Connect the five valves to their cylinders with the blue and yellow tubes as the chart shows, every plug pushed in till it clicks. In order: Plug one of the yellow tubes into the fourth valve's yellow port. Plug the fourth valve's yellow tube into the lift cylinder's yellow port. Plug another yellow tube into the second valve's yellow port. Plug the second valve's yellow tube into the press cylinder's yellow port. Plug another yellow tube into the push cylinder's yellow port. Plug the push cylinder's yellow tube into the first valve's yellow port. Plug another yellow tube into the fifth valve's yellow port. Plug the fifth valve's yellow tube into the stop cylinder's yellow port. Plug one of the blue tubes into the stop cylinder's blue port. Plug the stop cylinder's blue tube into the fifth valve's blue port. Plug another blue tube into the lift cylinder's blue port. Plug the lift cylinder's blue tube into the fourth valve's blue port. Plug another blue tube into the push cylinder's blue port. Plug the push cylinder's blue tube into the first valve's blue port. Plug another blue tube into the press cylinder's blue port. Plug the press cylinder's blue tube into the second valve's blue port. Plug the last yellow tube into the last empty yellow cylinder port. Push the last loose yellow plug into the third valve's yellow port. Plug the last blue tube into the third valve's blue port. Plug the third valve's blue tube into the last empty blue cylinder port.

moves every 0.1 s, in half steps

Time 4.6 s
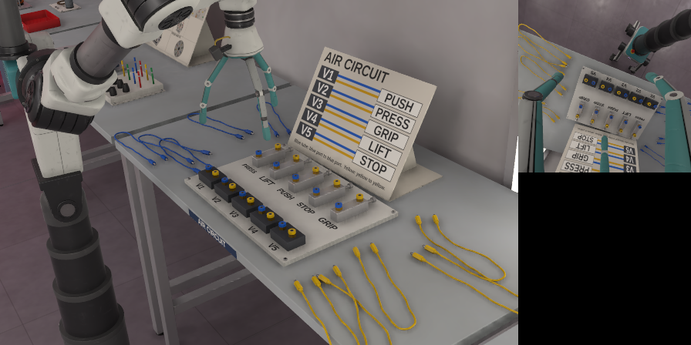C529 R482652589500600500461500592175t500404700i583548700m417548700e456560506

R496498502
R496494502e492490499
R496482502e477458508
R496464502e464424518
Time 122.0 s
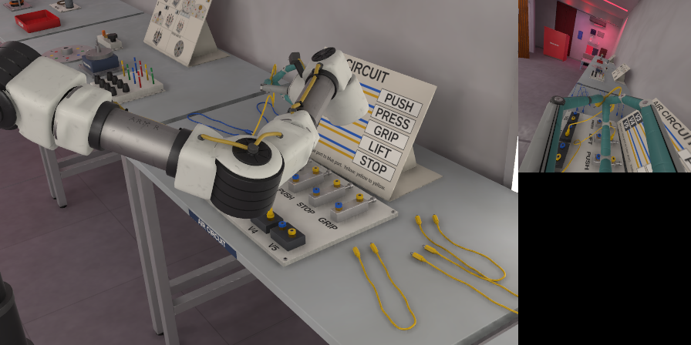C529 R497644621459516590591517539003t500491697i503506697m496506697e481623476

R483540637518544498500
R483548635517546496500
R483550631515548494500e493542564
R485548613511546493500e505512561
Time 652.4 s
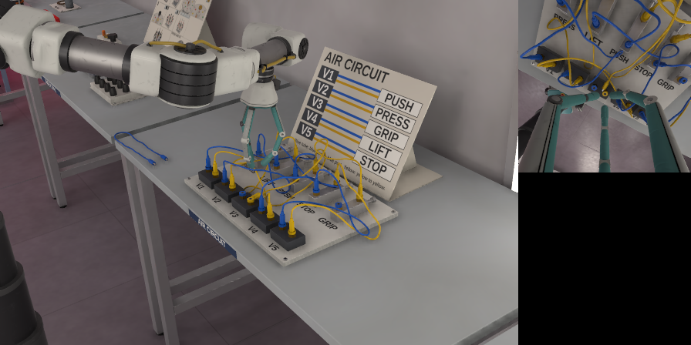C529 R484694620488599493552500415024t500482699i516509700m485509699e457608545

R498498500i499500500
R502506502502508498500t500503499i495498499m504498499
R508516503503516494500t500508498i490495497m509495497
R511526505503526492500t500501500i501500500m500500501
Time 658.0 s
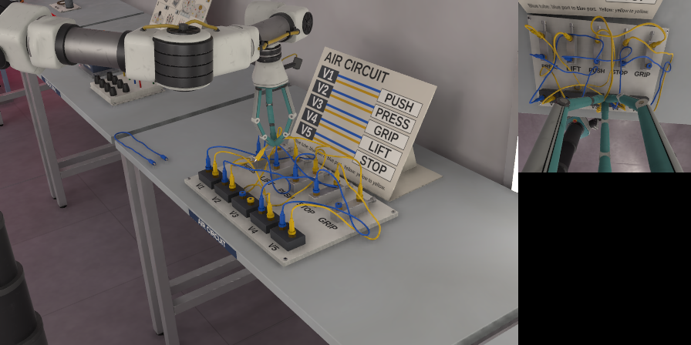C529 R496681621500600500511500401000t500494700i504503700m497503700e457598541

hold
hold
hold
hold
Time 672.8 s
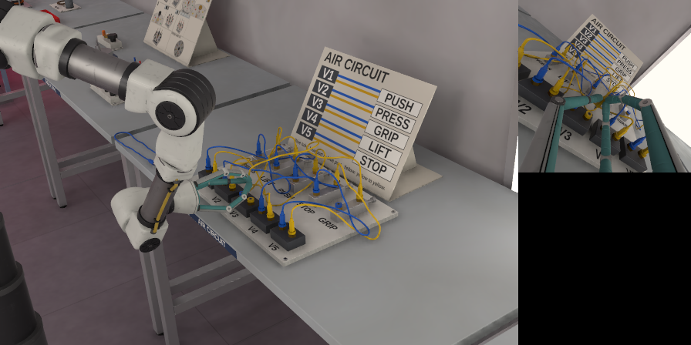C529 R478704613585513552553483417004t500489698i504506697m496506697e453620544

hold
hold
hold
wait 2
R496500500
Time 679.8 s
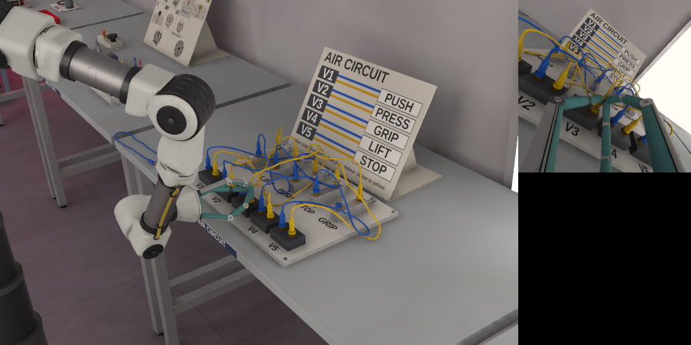C529 R478710613585514551553489416003t500491696i505505697m497506696e453623546

hold
R498498500
Rm522477485
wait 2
Rt500511496i486491493m511488493
Rt500501500i500500501m500500501
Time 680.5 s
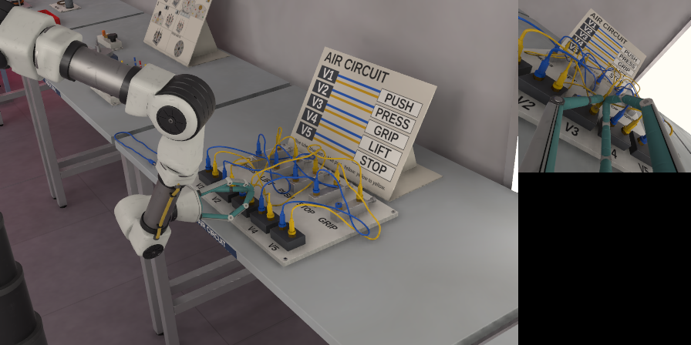C529 R478710613585514551553489416003t500490696i505505697m497506697e453623546

Rt500499500i501500500m499500500
Rt500498500i501501500m499501500
Rt500498500i501501499m498501499
hold
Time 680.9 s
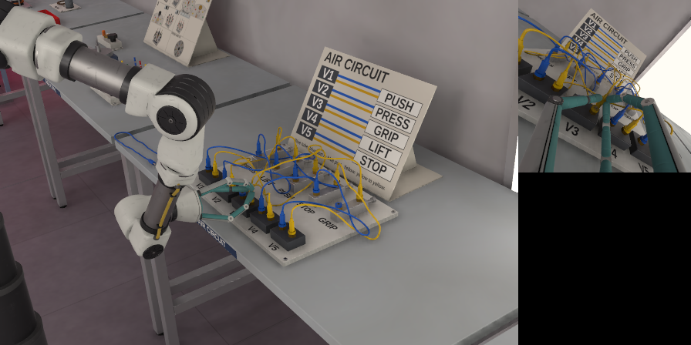C529 R478710613585514552553489416008t500488696i507507697m494507697e453623546

hold
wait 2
R502496502
hold
R504496502
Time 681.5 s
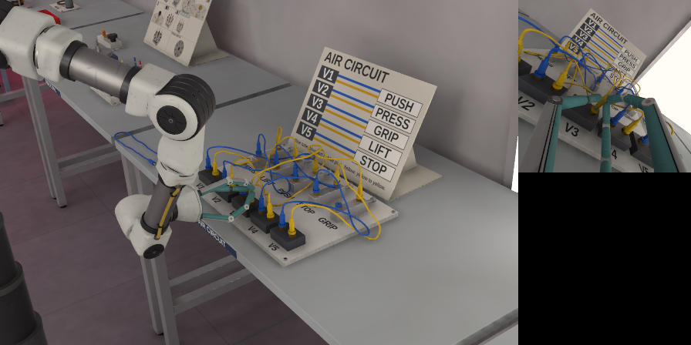C529 R479710614585514552553489416009t500487697i507507697m494508696e453623546

R502498502t500500499
Rt500498501i501497501m499496501
Rt500509498i488490495m512489495
Rt500520493i475483487m524483487
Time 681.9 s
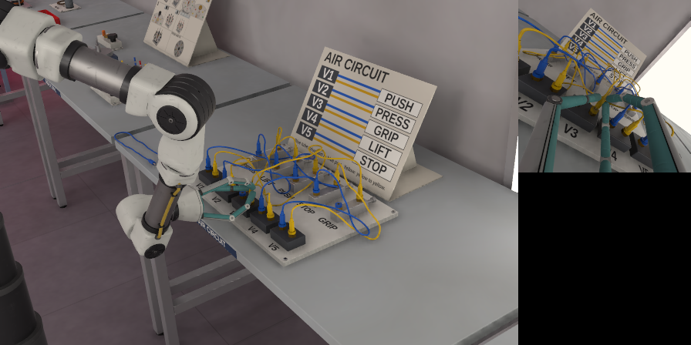C529 R479710614585514551553489416007t500486697i506505697m495506697e453623546

Rt500524490i473484485m526483485
Rt500525490i472484485m525483486
Rt500523491m525482486
hold
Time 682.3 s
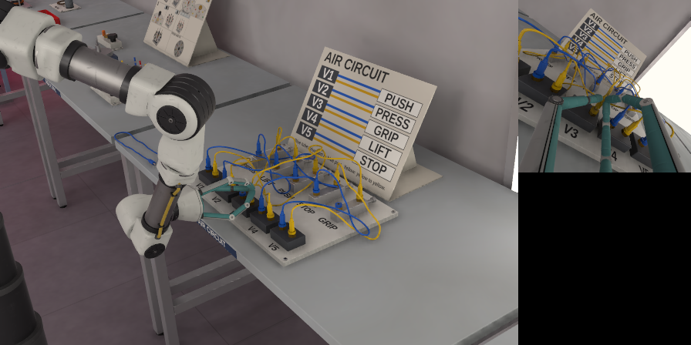C529 R479710614585514552553489416003t500489696i505505696m497506696e453623546

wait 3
Rt500511496i485491493m513490493
Rt500499500i499500500m500500501
Ri501500500m499500500
Rt500499500i501501500m499501500
R500498502
R502498502
Rt500499502i498497500m500495501
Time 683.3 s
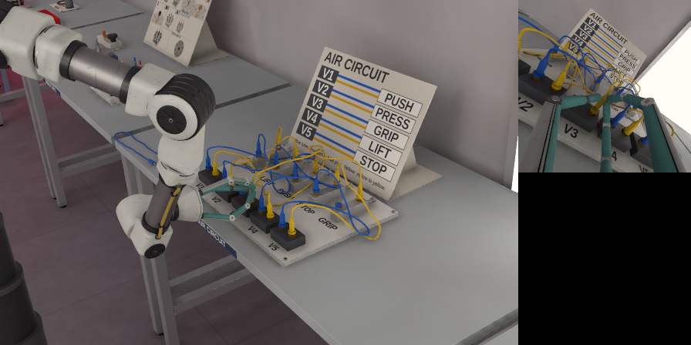C529 R479710614585514552553489416009t500486696i507506697m495507697e453623546

Rt500509498i485489494m513488495
Rt500521492i473483486m525482486
R500498502t500523491i473485486m525484486
Rt500525490i471484485m527483485
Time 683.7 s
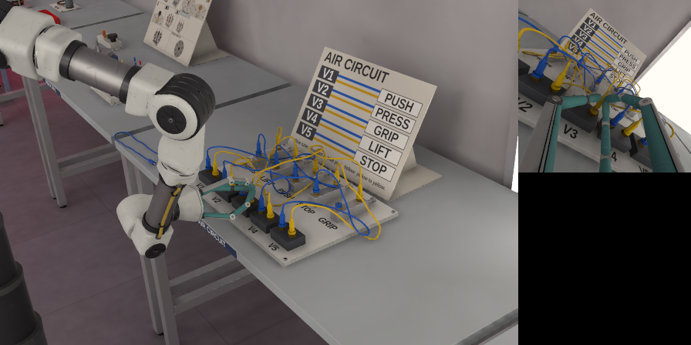C529 R480710614585514552553489416004t500487697i506503697m498505696e453623546

Ri471484484
Rm526482485
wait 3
R492498497
R487498494
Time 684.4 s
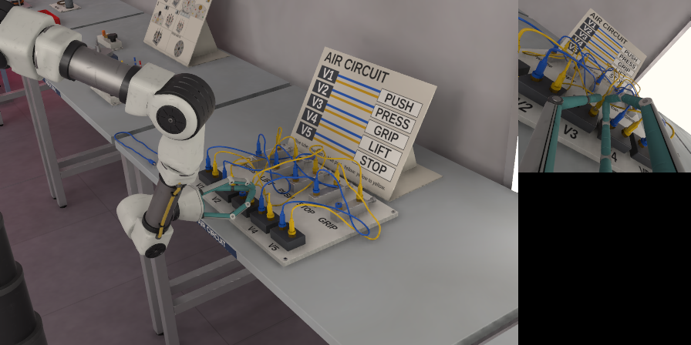C529 R479710614585514552553489416003t500487697i505503697m498505696e453623546

R487504494i470483483m527481484
R491510495t500523491i470483484
R492514497
R494518497
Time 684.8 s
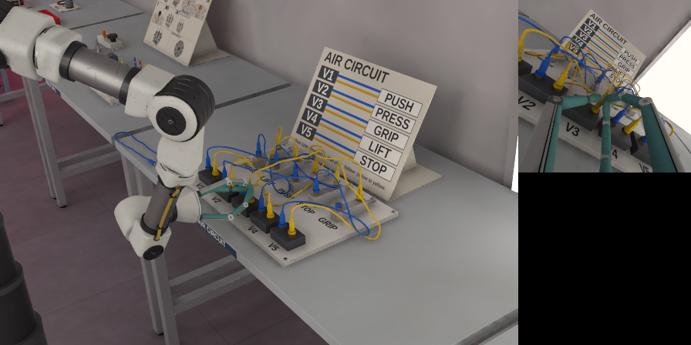C529 R478710614585513552553489416004t500487697i507503697m500505696e453624546

R494518495
R495518493
R497518494i466484482
R502512498t500515495i467487484m518486489
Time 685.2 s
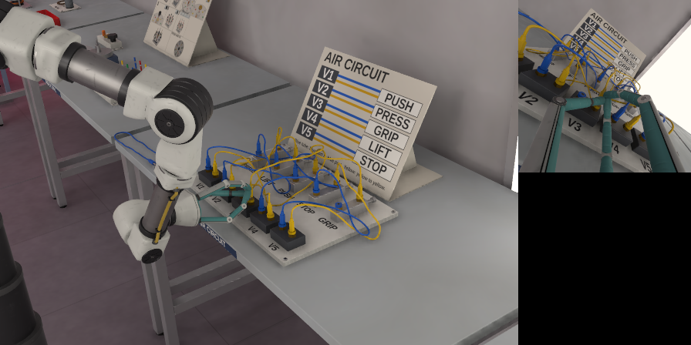C529 R478712612585513551553489416003t500498693i511496698m509503692e452626547

R502512504500500502500t500505499i472495489m507488495
R503504506t500504500i477500492m504486497
Rt500484508i505517507m480501510
Rt500489508i502515507m481500510
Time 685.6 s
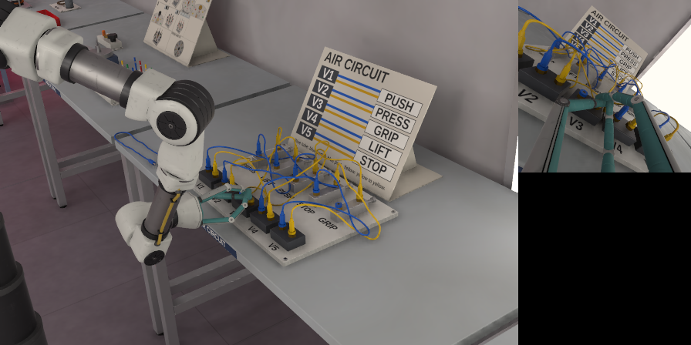C529 R478714613585514551553490416010t500503693i501486693m516502692e452627547

Rt500491507
Rt500494505
R496494500t500495502i495512501m488496503
R494488497t500494502i497513502m486497504
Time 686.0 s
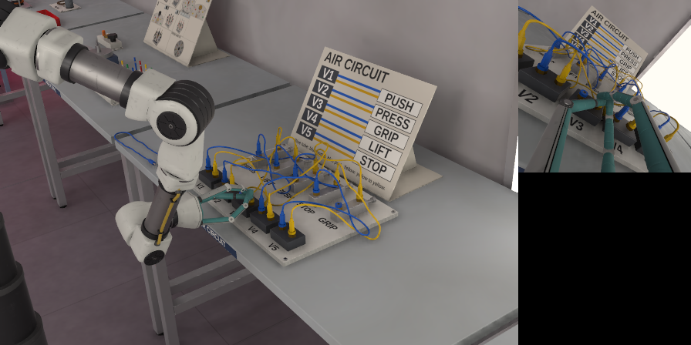C529 R478714613585514551553490416008t500503696i503487697m514503694e452627547

R492482497t500493503i502507502m488501505
R491476495t500490503i505509502m485503505
R491478495t500487503i508511503m481505505
R492484495t500487503i509512503m480506505
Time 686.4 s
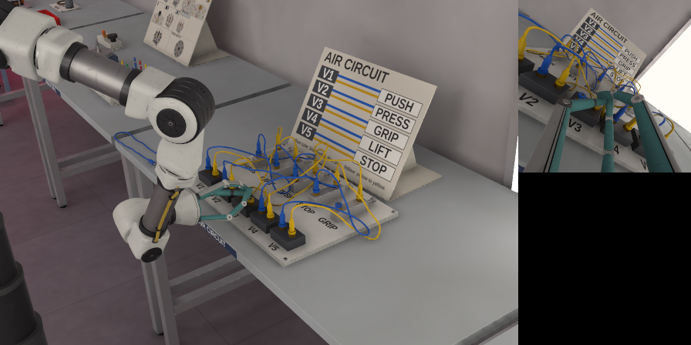C529 R477711613585514551553490416004t500500697i507487697m508506696e453625546

R494490497m484503504
Ri501506500m492498501
Ri497507500
hold
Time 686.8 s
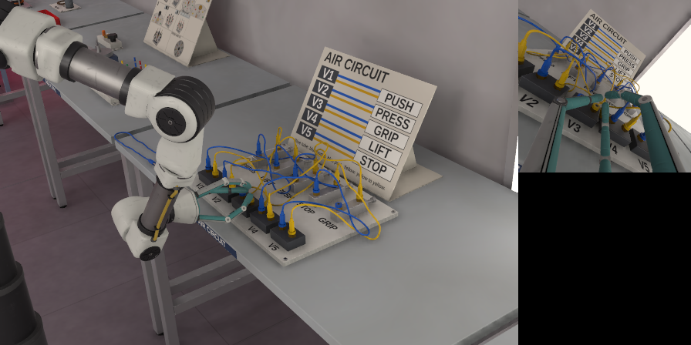C529 R477710612585514551553490416009t500490700i511502699m491506700e453624546

Rt500498500i499504500m499500500
R498498500t500493500i506504500m494503500
Rt500493500i506504500
hold
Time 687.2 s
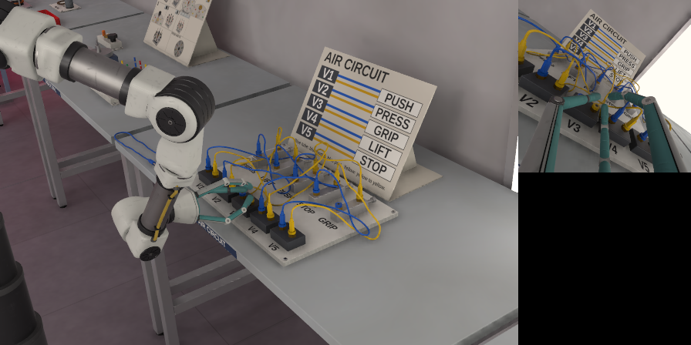C529 R477710612585514551553490416020t500483700i514508699m486508700e453624546

hold
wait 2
R487496494
R475492485
R460474477
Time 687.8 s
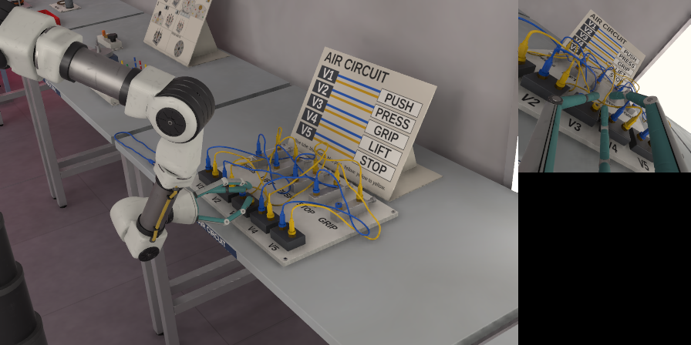C529 R476710612585514551553490416023t500482700i515509699m485509700e453624546

R453450471
R453416473
R460388477
R476386483504496502500
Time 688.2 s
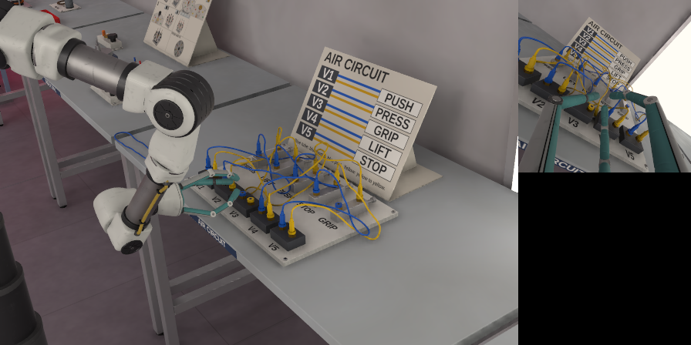C529 R469699607585514551553490416023t500482700i515509699m485509700e453618541

R491402491507490509500
R508432499512482517500
R523460507513476528500
R535478510510472535500
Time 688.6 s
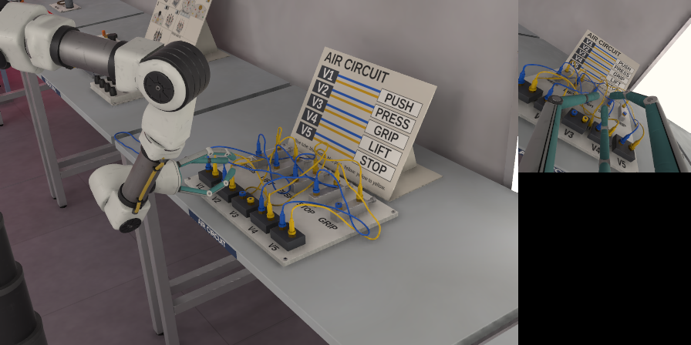C529 R469687607579519558559499420023t500482700i516509699m485509700e453601532

R541486513504472539500
R541490513495474542500
R543490515489476541500
R543490515483478542500e455394455
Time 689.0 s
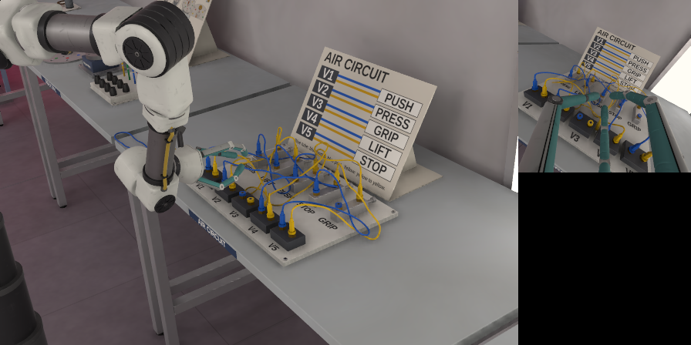C529 R475686610564534569569514429023t500482700i516509699m485509700e448582524

R543490515477480542500e454408461
R541490515472484539500
R538492516468486537500
R536494518464488536500
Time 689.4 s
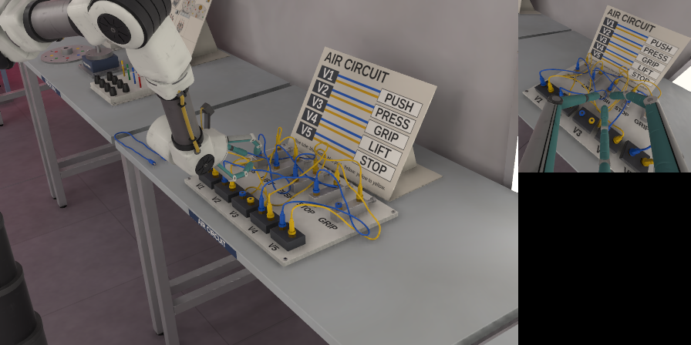C529 R481687613547556568572520434023t500482700i516509699m485509700e441568519

R534494518462490534500
R532496518460492532500
R530496517458494532500e505528492
R524498519458496530500e517538506
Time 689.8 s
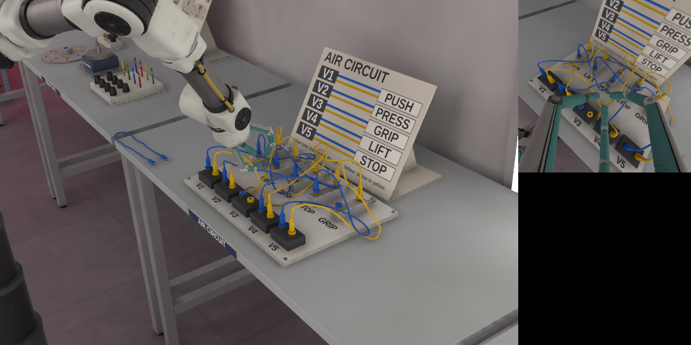C529 R487688614531577556572520433023t500482700i516509699m485509700e440565518

R522498523458498530500e530546521
R517500524456502529500e540548537
R520500522456502529500
R518500518457504527500
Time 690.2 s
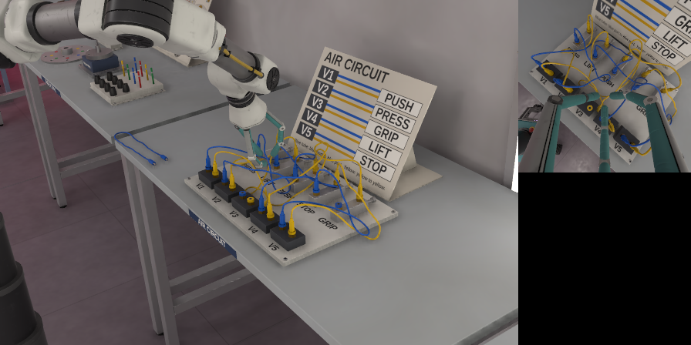C529 R490689616517592536569515429023t500482700i516509699m485509700e445572523

R518502516457506527500
R517502514459508526500
R515504514459508526500
R513504511463508524500
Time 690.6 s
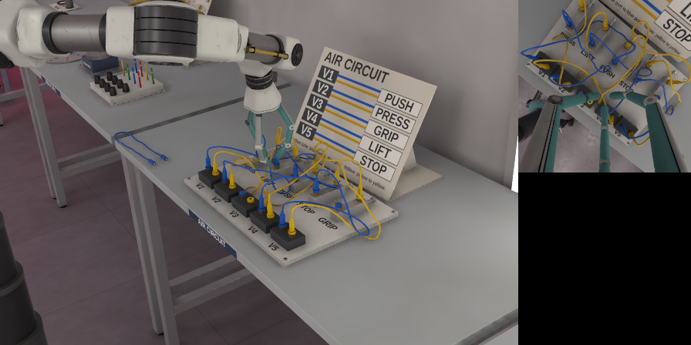C529 R493690618504599514565509424023t500482700i516509699m485509700e453586532

R511504509468508521500
R507504507472508517500
R504502504476506513500
R502500504481506510500
